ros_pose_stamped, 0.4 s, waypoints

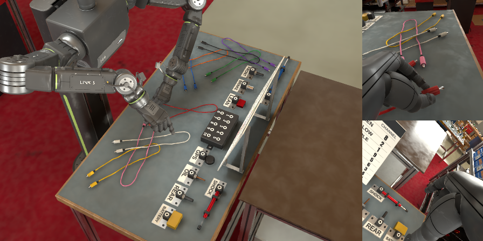R 498 -275 377, 0 0 -100, 100 0 0, 61, tips 13 -11 103, 13 89 104, 5 37 63, -9 34 56, -18 32 50. L 249 53 39, -54 -24 -81, -41 91 0, 2, tips 14 -29 105, 13 -49 107, 5 -37 57, -8 -34 50, -18 -34 46. Base. Camera 948 -920 1381, -31 54 -78, 89 46 -3
right_pose: {position: {x: 0.4977, y: -0.2752, z: 0.3766}, orientation: {x: -0.707, y: -0.707, z: 0.000, w: 0.001}}
right_gripper: {position: 0.0608}
right_thumb: {thumb_x: 0.0127, thumb_y: -0.0106, thumb_z: 0.1032}
right_index: {index_x: 0.0130, index_y: 0.0888, index_z: 0.1039}
right_middle: {middle_x: 0.0048, middle_y: 0.0368, middle_z: 0.0626}
right_ring: {ring_x: -0.0086, ring_y: 0.0339, ring_z: 0.0556}
right_little: {little_x: -0.0181, little_y: 0.0324, little_z: 0.0498}
left_pose: {position: {x: 0.2492, y: 0.0532, z: 0.0392}, orientation: {x: 0.199, y: -0.930, z: 0.064, w: 0.301}}
left_gripper: {position: 0.0019}
left_thumb: {thumb_x: 0.0139, thumb_y: -0.0285, thumb_z: 0.1047}
left_index: {index_x: 0.0130, index_y: -0.0494, index_z: 0.1066}
left_middle: {middle_x: 0.0052, middle_y: -0.0366, middle_z: 0.0572}
left_ring: {ring_x: -0.0079, ring_y: -0.0342, ring_z: 0.0504}
left_little: {little_x: -0.0179, little_y: -0.0340, little_z: 0.0456}
base: {forward: 0.0000, left: 0.0000, turn_left: 0.000}

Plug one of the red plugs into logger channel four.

right_pose: {position: {x: 0.4977, y: -0.2751, z: 0.3765}, orientation: {x: -0.707, y: -0.707, z: 0.001, w: 0.001}}
right_gripper: {position: 0.0607}
right_thumb: {thumb_x: 0.0125, thumb_y: -0.0103, thumb_z: 0.1033}
right_index: {index_x: 0.0138, index_y: 0.0890, index_z: 0.1043}
right_middle: {middle_x: 0.0047, middle_y: 0.0362, middle_z: 0.0630}
right_ring: {ring_x: -0.0087, ring_y: 0.0339, ring_z: 0.0560}
right_little: {little_x: -0.0179, little_y: 0.0324, little_z: 0.0497}
left_pose: {position: {x: 0.2508, y: 0.0537, z: 0.0425}, orientation: {x: 0.199, y: -0.930, z: 0.064, w: 0.301}}
left_gripper: {position: 0.0000}
left_thumb: {thumb_x: 0.0148, thumb_y: -0.0353, thumb_z: 0.1027}
left_index: {index_x: 0.0146, index_y: -0.0422, index_z: 0.1046}
left_middle: {middle_x: 0.0052, middle_y: -0.0365, middle_z: 0.0567}
left_ring: {ring_x: -0.0079, ring_y: -0.0343, ring_z: 0.0502}
left_little: {little_x: -0.0176, little_y: -0.0335, little_z: 0.0457}
base: {forward: -0.0001, left: 0.0000, turn_left: 0.000}
